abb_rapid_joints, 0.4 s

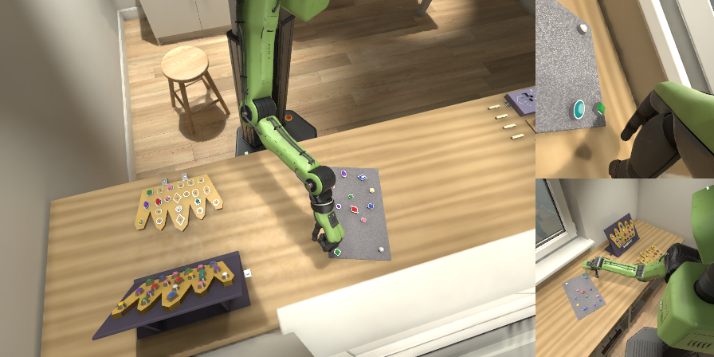R joints 17 25 76 -52 -4, 582 -430 52, 3 -44 -90, 100 -5 6, 16, tips 15 25 124, 15 69 126, 7 43 74, -10 40 66. Torso joints 727. Base. Camera 579 -661 882, -29 30 -91, 71 71 0
MoveAbsJ [16.9,24.7,76.1,-52.4,-3.9], vmax, fine, tool0;
g_MoveTo 15.6;
Set_thumb [14.5,25.4,124.5];
Set_index [14.8,68.6,125.8];
Set_middle [6.5,43.4,74.0];
Set_ring [-9.8,40.5,65.8];
Set_torso [726.9];
Set_base [0.0,0.0,0.0];

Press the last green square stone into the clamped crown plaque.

MoveAbsJ [27.5,19.0,63.5,-50.9,-13.3], vmax, fine, tool0;
g_MoveTo 16.1;
Set_thumb [14.7,25.2,124.5];
Set_index [14.7,68.4,125.7];
Set_ring [-9.8,40.4,65.9];
Set_base [0.1,-0.1,0.0];
